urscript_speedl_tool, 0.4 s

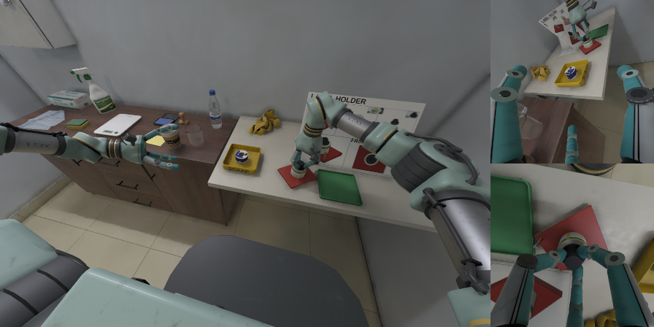R 225 473 458, 0 100 0, -82 0 57, 23, tips 0 -19 145, 20 6 145, -10 16 144. L -250 385 435, 91 30 29, 31 -1 -95, 142, tips 0 82 147, 71 -41 147, -71 -41 147. Base. Camera 546, 0 72 70, 100 0 0

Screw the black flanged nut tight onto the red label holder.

speedl(in_tool([0.002, -0.001, -0.002, 0.02, 0.00, 0.53]), a=5) # right
rq_move(244) # right
set_thumb([0.000, 0.000, 0.000]) # right
set_index([0.002, 0.011, 0.005]) # right
set_middle([-0.004, -0.014, -0.003]) # right
speedl(in_tool([0.000, 0.001, -0.001, 0.00, 0.00, 0.00]), a=5) # left
rq_move(0) # left
set_thumb([0.000, 0.000, 0.000]) # left
set_index([0.000, 0.000, 0.000]) # left
set_middle([0.000, 0.000, 0.000]) # left
set_base([0.000, 0.000, 0.000])
